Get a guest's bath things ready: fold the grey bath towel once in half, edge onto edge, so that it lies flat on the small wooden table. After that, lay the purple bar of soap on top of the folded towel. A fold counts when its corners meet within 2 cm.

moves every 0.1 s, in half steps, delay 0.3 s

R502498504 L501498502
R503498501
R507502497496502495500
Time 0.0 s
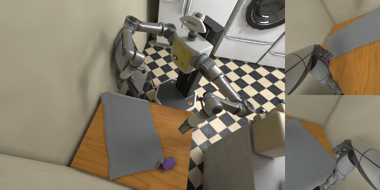C559 R465716403500600500413500451104t509490633i525612635m507613635r489613631e473661502 L569734332500600500587500549104t509510633i525388635m506387635r489387631e667726359

R516508491489504489500
R525516483483506481500e493516499
R536520477476510473500e492518497
R546522470472516464500e490526497
R557522464467520455500e488534496 L502498504
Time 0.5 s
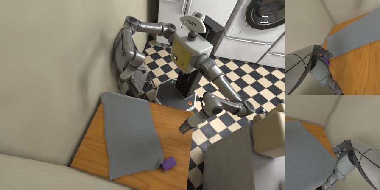C559 R467717402504600497412502452104t509490633i525612635m507613635r489613631e472662502 L569734332500600500587500549104t509510633i525388635m506387635r489387631e667726359

R565520458463524446500e485540500
R571514456460530434500e483544501
R573506457462536423500e483548501
R573496457462542412500e482554503
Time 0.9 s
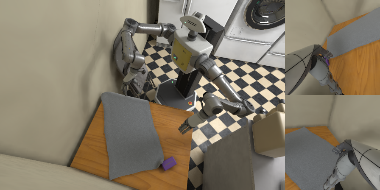C559 R477721394526594476409515460104t509490633i525612635m507613635r489613631e470666502 L569734332500600500587500549104t509510633i525388635m506387635r489387631e667726359

R568484459464546402500e481562506
R558474463467552393500e481568506
R543466467472554384500e482566509
R524462473476556374500e484572509
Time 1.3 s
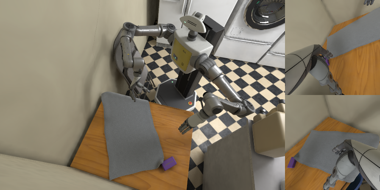C559 R493722382557560443419552474104t509490633i525612635m506613635r489613631e467675503 L569734332500600500587500549104t509510633i525388635m506387635r489387631e667726359

R502462480482556367500e484578513
R482468488486554361500e485578517
R465478495489552357500e489582515
R448490500492552354500
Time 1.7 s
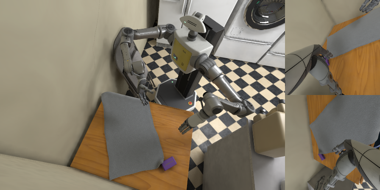C559 R502713373551496414474595481104t509490633i525612635m506613635r489613631e464687505 L569734332500600500587500549104t509510633i525388635m506387635r489387631e667726359

R438502506492548354500
R431518515490546355500e498582516
R427534521489544357500e501578517
R428544525485542363500e503576518
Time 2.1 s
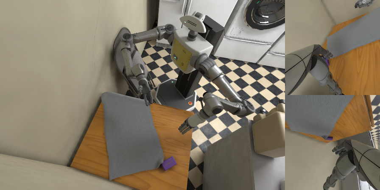C559 R493707370490466406558574467104t509490633i525612635m506613635r489613631e461700508 L569734332500600500587500549104t509510633i525388635m506387635r489387631e667726359

R430556529484542372500e507578517
R436562533483540379500e508568519
R442568537482540388500e509560516
R449568538481540400500e509554516
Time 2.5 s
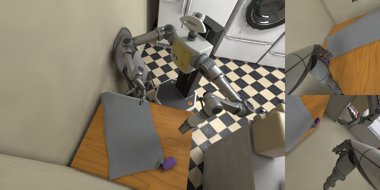C559 R476715374439500420579491440104t509490633i525612635m506613635r489613631e461715512 L569734332500600500587500549104t509510633i525388635m506387635r489387631e667726359

R455566538481538411500e510548513
R461562537482536423500e509540511
R467556535484534435500e508534510
R476550531486530445500e509530505
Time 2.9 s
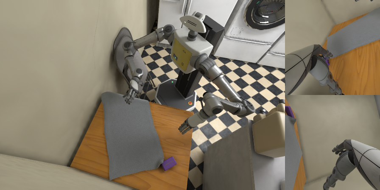C559 R463731381437544436527435429104t509490633i525612635m506613635r489613631e462727516 L569734332500600500587500549104t509510633i525388635m506387635r489387631e667726359

R483542527489526457500e508524503
R488532522492520469500e506518504
R492520516496512480500e503512503
R496508510498506490500e502504499
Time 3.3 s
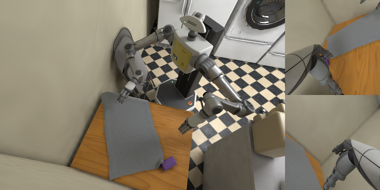C559 R457744388451565442475426437104t509490633i525612635m506613635r489613631e464735519 L569734332500600500587500549104t509510633i525388635m506387635r489387631e667726359

hold
R502498504500502500500
hold
R501498502
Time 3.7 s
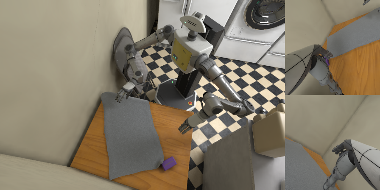C559 R455749392457571444458429443104t509490633i525612635m506613635r489613631e465737520 L569734332500600500587500549104t509510633i525388635m506387635r489387631e667726359

hold
hold
R502496504
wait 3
R494498500t500502501i500497501m500497500r500497500 L472492501t500497501i500503501m500503500r500503500
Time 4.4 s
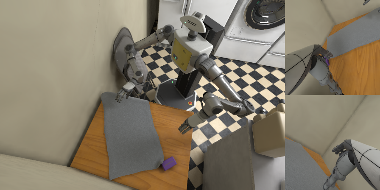C559 R455749392457571444457429444104t509490633i525612635m506613635r489613631e465737520 L569734332500600500587500549104t509510633i525388635m506387635r489387631e667726359

R486502497t501506501i500494501m500494500r500494500 L438488497t501494501i500506501m500506500r500506500
R478506494t501509500i500491500m500491500r500491500 L409484494t501491500i500509500m500509500r500509500
R474508494t502510500i500491499m500490500r500490500 L396482495t502490500i500510500m500510500r500510500
R473508492t502510500i500491499m500489500r500490500 L396480495t502491499i500509499m500511500r500511500
R473508492t502510500i500491500m500489500r500490500 L405480496t502491500i500509500m500511500r500511500e428432467
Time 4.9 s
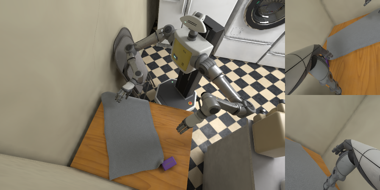C559 R454749392456571445457429444103t509491633i525611635m506611635r489611631e465737520 L565733332500600500587499549103t509508634i525389635m506389635r489389631e664721356

R470508491t502510500m500489500r500489500e501498491 L407484495t502490500i500510500m500511500r500510500e407504463
R467510488t501504500i500494500m500495500r500495500e503498490 L398488499t501495500i500505500m500505500r500505500e382558460
R464510487t501504500i500495500m500496500r500496500e504502490 L396504521500502504500t501496500i500504500m500504500r500504500
R462512487t500503500i500498500m500499500e505504487 L409526548t500496500
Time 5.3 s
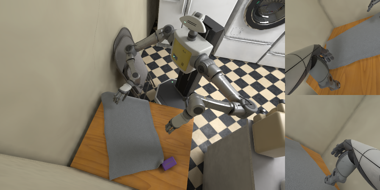C559 R447752389457571445457430444074t511506634i525596635m506596635r489597631e465738519 L542730330502600500587498549074t511494634i525404635m506404635r489404631e650702347

R464510491t501512499i500494500m500496499e505504487 L436546571498502505500t500489500i500506500m500504500
R466508490t500500501i500499500m500499500e507506484 L463560584t500499500i500501500m500501500
R467510488t500498500e508506482 L478568589498504505500
R464510487e507504480 L480568588498506505500t499505500m500499500
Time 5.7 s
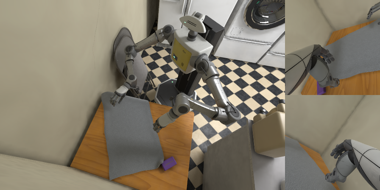C559 R440755386457571445456430444061t512512634i525590635m506589635r489590631e466738517 L522732333501600501587499549060t512487634i525411636m506411635r489411631e627713341

R462510487 L475568588497512510500
R463512489 L468566585495518515500
R465512488 L462558576493524520500
R465510488 L459546562492528523500
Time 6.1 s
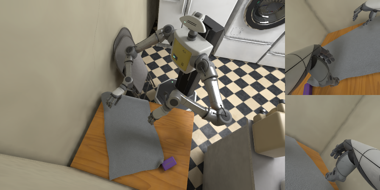C559 R432757383457571445457430444058t513514634i525588635m506588635r489589631e467738514 L515745351498600499589503546057t513486634i525412636m506412635r489411631e621724342

R468508489 L460534549493530525500
R470508491 L461526536491530525500
R475506493 L462520529491530525500
R480504493e511504478 L462518524491530525500
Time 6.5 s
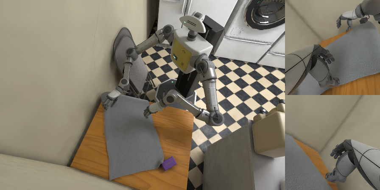C559 R425760380457571445457430444059t513513634i525589635m506588635r489589631e469740509 L508757365487599496593514534058t512487634i525412636m506412635r489411631e618739346

R481504497498500501500e509504479 L464516523493528525500
R486502497 L465516521493526525500
R491502499 L476512514494520518500
L490504506
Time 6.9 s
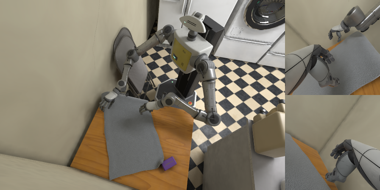C559 R419762378457571444457430444059t513513634i525589635m506588635r489589631e471741505 L499762373469595495594532512058t512487634i525412636m506412635r489411631e619749350

L498498501
L500498500501500502500
hold
hold
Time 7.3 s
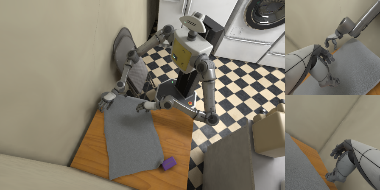C559 R416763377457571444457429444059t513513634i525589635m506588635r489589631e472741504 L492765376455589497589545494058t512487634i525412636m506412635r489411631e620753353

R499502498507498495500 L501502502
R497510493520494485500 L501508502
R496516491528492480500 L500514500
R496518491530492479500 L500516500
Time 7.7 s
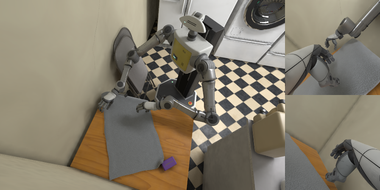C559 R416763377457571444457429444059t513513634i525589635m506588635r489589631e472741504 L492765376454589497589545495058t512487634i525412636m506412635r489411631e620754353

R495522493528494480500 L500518500
R495526493527494482500 L501522502
R497530497521496487500 L500530500
R499532503 L501536497
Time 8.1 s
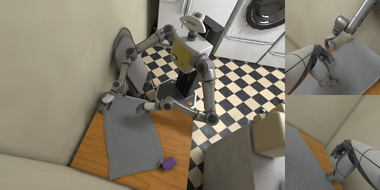C559 R416768375469584455452445431059t513513634i525589635m506588635r489589631e468727499 L492768376455589497589545495058t512487634i525412636m506412635r489411631e620755354

R507526506504500498500 L502528484
R513514510 L505512464
R516510507t499497501 L504510446
R517506504t499494501 L504506440t499506501
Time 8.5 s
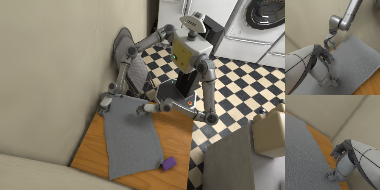C559 R415775374478592466450460423059t513514634i525589635m506588635r489589631e471717490 L492775375454589497589545495058t513486634i525412636m506412635r489411631e622759356

R518506501t499492501 L503504438t498509501
R519506499t498490501 L501504439t498511501
R518506497t498489500 L499506440t498512501
R520506496t498488500 L497506441t498513500
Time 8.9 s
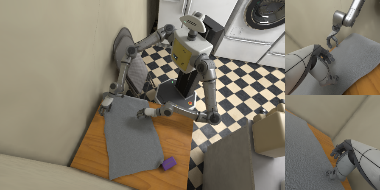C559 R417776375478592467450461423053t514520634i525589635m506588635r489589631e470718492 L493776366455589497589545495051t514480633i525412636m506412635r489411631e624754353

R521508494t498488500 L497506441t498514500
R520508492t498488500e506506493 L495508440t498514500
R522508491 L495508440t498514500
R521510489t498489500 L493508440
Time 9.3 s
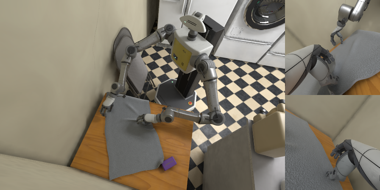C559 R420775375478592467450461423055t513517634i525589635m506588635r489589631e469717493 L493775354455589497589545495053t513481634i525412636m506412635r489411631e625746350

R521510489t498489500 L494508442t498514500
R519510488 L494510448
R516510491 L496510463t498513500
hold
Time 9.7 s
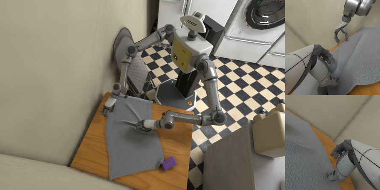C559 R423775373478592467450461423058t513514634i525589635m506588635r489589631e470716491 L491775344455589497589545495056t513484634i525412636m506412635r489411631e624738346

R506512498
Rt499492500 L501512497t498512499
hold
hold
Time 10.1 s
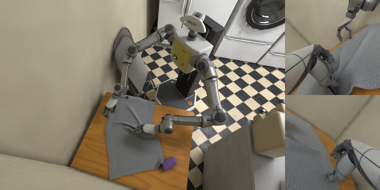C559 R426775372478592468450461422060t512512634i525589635m506588635r489589631e470716490 L490775335455589497589545495059t512487634i525412636m506412635r489411631e622732344

Rt499493500 Lt499500500i500502500m500501500r500503500
Lt500493500i500505500m500503500r500506500
R504512494 L502510504t500489499i500507499m500504499
R502512488 L502508510t500493499m500504499r500506500
R503512490t499495500 Lt500497500i500504500m500504500r500506500
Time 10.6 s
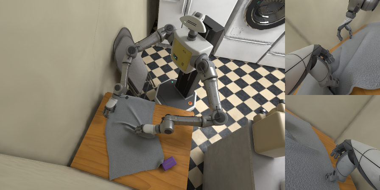C559 R426775371479592468450461422060t512512634i525589635m506588635r489589631e470716490 L490775335455589497589545495058t512487634i525412636m506412635r489412631e622732344

L500502506t499501501m500504501r500506500
Rt500498500 L500500504t499503501
Rt500499501 Lt499502501i500502500m500503500r500504500
R503512497t500500501
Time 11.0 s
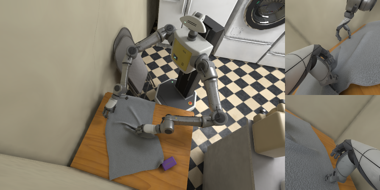C559 R426775370479592468450462422063t512509634i525589635m506588635r489589631e471715489 L491776335455589497589545495041t514476633i525419635m506417635r489420631e622733344

Rt500500501 Lm500502500r500503500
Rt500501500 L499502503i500501500m500502500
R503510497t500501500e507520497 L499498503r500502500e496496500
R503500497t500501500e507510497 L499488503i500501500e496486500
R503484497t500501500e507498497 L499474503t500501500m500501500e496474500
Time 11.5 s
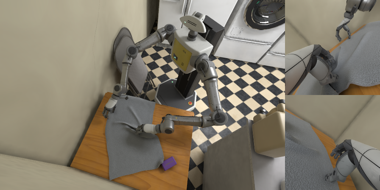C559 R426775370479592468450462422062t512510634i525589635m506588635r489589631e471715489 L491776335454589497589545494038t514476634i525422635m506421635r489426631e622734344

R502464499e504482498 L502458504r500501500e496462500
R503446503e502466499 L503446503e497454499
R502444506t500501500e501460497 L502446504t500502500i500497500m500497500r500492500e496454500
R503450503t500501500e504460494 L502450504t499505500i500494500m500494500r500489500e493454499
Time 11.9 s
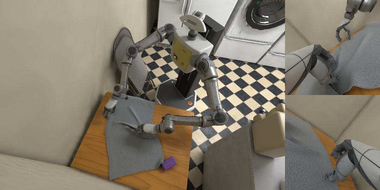C559 R426774369479592468450462422061t512512634i525589635m506588635r489589631e471714488 L490774335455589497589545495038t514477634i525423635m506422635r489428631e622731344

R503460503e506466493 L502458504t499508500i500491500m500491500r500488500e494458500
R503456503e506462493 L501456502t499508500i500492500m500492500r500490500e494456500
R502452504e506458493 L499452503e493454499
R502452504e505458491 L502452504e493454499
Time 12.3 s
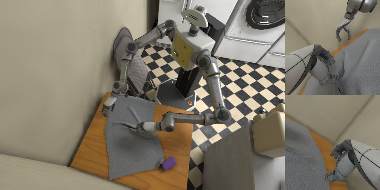C559 R426763369479592467450461423060t512513634i525589635m506588635r489589631e471705489 L491763335455589497589545495043t514479634i525420635m506420635r489421631e623721344

R502456504e505462491 L502454504e494458500
R502456504e505462491 L502456504e494458500
R502454504e505460491 L502454504e493454499
R502452504e505458491 L502452504e493454499
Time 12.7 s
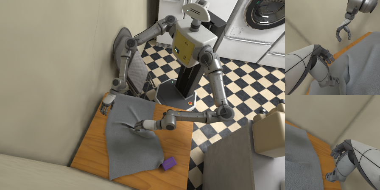C559 R426755369479592467450460423060t512513634i525589635m506588635r489589631e471695489 L490755335454589497589545495058t513486634i525412635m506412635r489412631e623711344

R502454504e505460491 L502454504e493456499
R502460504e507466491 L502462504e492462501
R502474504e509478490 L501474502e492472501
hold
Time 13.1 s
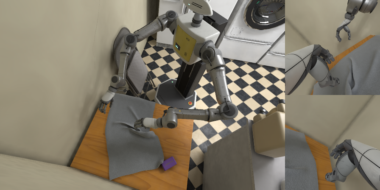C559 R426745369479592467450460423060t512513634i525589635m506588635r489589631e471686489 L490744335455589497589545495058t513487634i525412635m506412635r489411631e623702344

hold
hold
L500494504
hold
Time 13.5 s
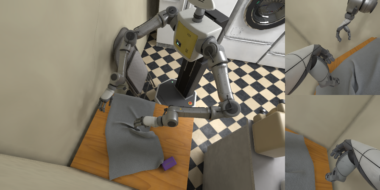C559 R426739369479592467450461423060t512513634i525589635m506588635r489589631e471680489 L490739335454589497589545495058t513487634i525412635m506412635r489411631e623696345

R503496507 L504498509500498500500
R507506527498504501500 L516506528499490503500
R512516551497506503500 L529512549496480506500
R514522572495506504500 L541516568496470510500
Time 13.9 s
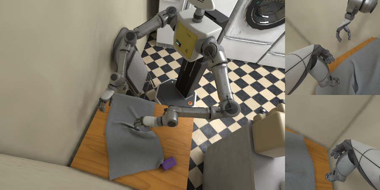C559 R426739369479592467450460423060t512513634i525589635m506588635r489589631e471681489 L490739335454589497589545495058t513487634i525412635m506412635r489411631e623696344

R516524582493508505500 L548520575496466512500
R517528584493510505500 L550522579496464512500
R517530584494510507500e487542574 L549524582494462511500
R516530582494510507500e492540575 L544526586494462511500
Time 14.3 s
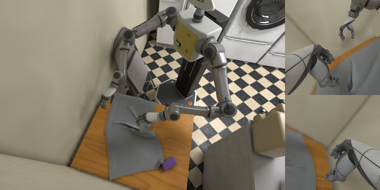C559 R428742378475591466448458425060t512513634i525589635m506588635r489589631e467685500 L495741344452587490587549505058t513487634i525412635m506412635r489411631e629716354

R518528581492512507500e497544572 L540526592494462511500
R518528581490512508500e502548568 L536528600496462510500
R518528581489514509500e508548566 L532528606496462510500
R517530579489516509500 L527528608496464510500e486552698
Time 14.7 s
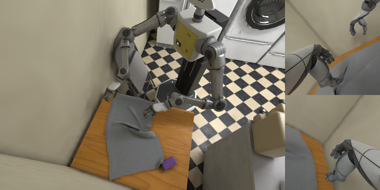C559 R431748395468588464445452432060t512513634i525589635m506588635r489589631e463694517 L506746359449582475579556526058t513487634i525412635m506412635r489411631e635745382

R517530577489518511500 L522528608496466510500e496526659
R517528573489518511500 L519532609495468509500e505508606
R517528569489518511500 L516532608495470509500e505502559
R518526564489516511500 L515528604497470510500e497500525
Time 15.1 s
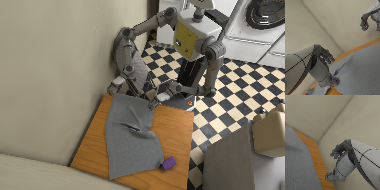C559 R434753411459582461442443442060t512513634i525589635m506588635r489589631e465703531 L513752379452578459564563544058t513487634i525412635m506412635r489411631e634762422

R515526563491516510500 L515528600497472510500e485502506
R512520551493514509500 L512522582499478507500e478504498
R511516537494510507500 L509516559500484504500e476506499
R506508519497506503500 L505506533e482504499
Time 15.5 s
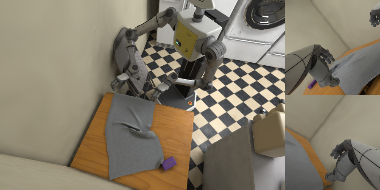C559 R437758424449576460440435453060t512513634i525589635m506588635r489589631e469713542 L517757398457573448550568553058t513487634i525412635m506412635r489411631e635763438

L503502512500498500500
L501500502
hold
R503498501
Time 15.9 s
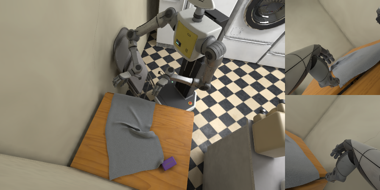C559 R439761434441571461441429461060t512513634i525589635m506588635r489589631e472717547 L519761413461570441538571559058t513487634i525412635m506412635r489411631e632764438

hold
R504498500 L503498501
L504498500
hold
hold
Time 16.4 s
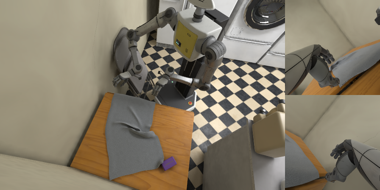C559 R439761435441571461440429462060t512513634i525589635m506588635r489589631e472718547 L519761414461571441538571559058t513487634i525412635m506412635r489411631e631764438

hold
R494530496t501503500i500496500m500497500r500497500 L496528491t501496500i500503500m500504500r500504500e489500463
R484562492t501505500i500495500m500495500r500495500 L490558480t501494500i500505500m500505500r500505500e488500444
R480578489i500495500m500495500r500495500 L487572473i500505500m500505500r500505500e488500455
R481572491t501504500i500495500m500495500r500495500 L488568475t501496500i500505500m500505500r500505500e491500473
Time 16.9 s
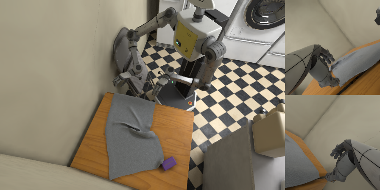C559 R439761434441571461440429462060t512513634i525589635m506588635r489589631e472718547 L520761414461571441538571559058t513487634i525412635m506412635r489411631e632764438

R485552489t501504500i500495500m500495500r500495500 L488552470t501497500i500505500m500505500r500505500
R485530485t501504500i500495500m500495500r500495500 L488532466t500497500i500505500m500505500r500505500
R487512479t501504500i500495500m500495500r500495500 L490512465t500497500i500505500m500505500r500505500
R490500480t501504500i500495500m500495500r500495500 L492502471t500497500i500504500m500505500r500505500e497500497
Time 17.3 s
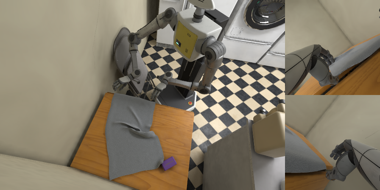C559 R435774433441571461441429461050t513517634i525583635m506583635r489584631e475723542 L517773410461570440538571559048t513481634i525417635m506417635r489417631e630764429

R494490481t501504500i500495500m500495500r500495500 L498494484t501497500i500504500m500505500r500505500e499500507
R498486484t501504500i500495500m500495500r500495500 L503490497t501497500i500504500m500505500r500505500
R502484488t501504500i500495500m500495500r500495500 L504488498t501496500i500504500m500505500r500505500
R502486495t501504500i500495500m500495500r500495500 L503492497i500504500m500505500r500505500
